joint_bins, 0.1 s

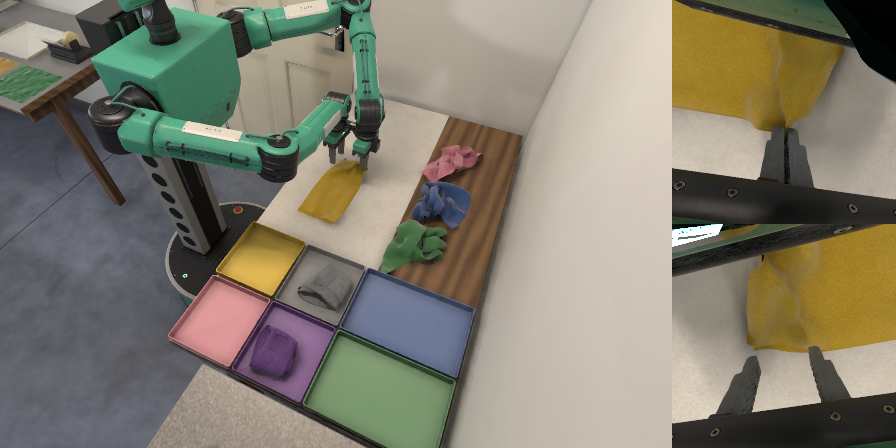R joints 83 -13 -102 79 -96 81 -82, 454 218 54, 1 -4 -100, -7 -100 4, 50. L joints 98 41 -119 105 91 -64 -121, 560 208 63, -1 -4 -100, 3 100 -4, 2. Torso joints 612. Base. Camera 894 -740 1013, -26 56 -79, 91 42 0

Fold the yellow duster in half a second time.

130 128 127 134 123 127 134 115 129 128 129 128 129 126 128 11 128 128 128 128
